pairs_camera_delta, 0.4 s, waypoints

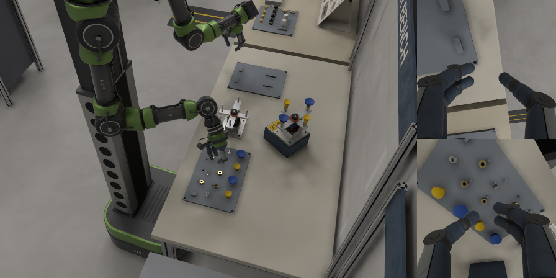R 32 73 1577, -1 65 76, -57 -63 52, 21, tips 0 -20 145, 12 19 146, -12 18 146. L 125 -479 2050, -1 64 76, -83 -43 35, 36, tips 0 27 145, 12 -26 147, -12 -26 146. Base. Camera 1374, 1 -65 -76

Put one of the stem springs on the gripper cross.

R: position x=-34 y=+121 z=-18 rotation rx=-0.6 ry=+7.6 rz=+8.6 grip=+2 thumb thumb_x=+0 thumb_y=-1 thumb_z=+0 index index_x=+0 index_y=+1 index_z=+0 middle middle_x=+0 middle_y=+1 middle_z=+0 | L: position x=+0 y=+0 z=+0 grip=-1 thumb thumb_x=+0 thumb_y=+0 thumb_z=+0 index index_x=+0 index_y=+0 index_z=+0 middle middle_x=+0 middle_y=+0 middle_z=+0 | base forward=+0 left=+0 turn_left=+0.0
